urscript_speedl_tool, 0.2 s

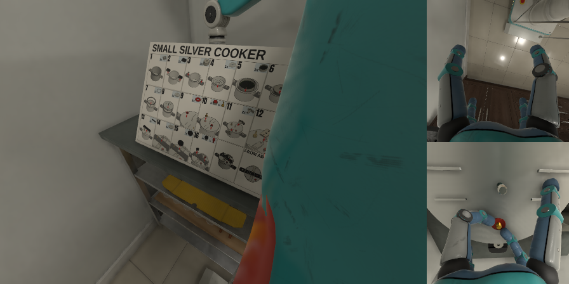R 15 174 606, 2 100 -6, -96 0 -29, 17, tips 0 -16 112, 88 0 115, 0 15 111, -85 0 117. L -344 132 -231, 0 100 0, 87 0 50, 126, tips 0 73 123, 73 0 123, 0 -73 123, -73 0 123. Base. Head -60 38. Camera 289, 0 62 79, 100 0 0

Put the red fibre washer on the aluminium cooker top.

speedl(in_tool([0.000, 0.000, 0.000, 0.00, 0.00, 0.00]), a=5) # right
rq_move(220) # right
set_thumb([0.000, -0.016, 0.005]) # right
set_index([0.000, 0.000, 0.000]) # right
set_middle([0.000, 0.015, 0.005]) # right
set_ring([0.000, 0.000, 0.000]) # right
speedl(in_tool([0.000, 0.000, 0.000, 0.00, 0.00, 0.00]), a=5) # left
rq_move(0) # left
set_thumb([0.000, 0.000, 0.000]) # left
set_index([0.000, 0.000, 0.000]) # left
set_middle([0.000, 0.000, 0.000]) # left
set_ring([0.000, 0.000, 0.000]) # left
set_base([0.000, 0.000, 0.00])
set_head([0.00, 0.00])
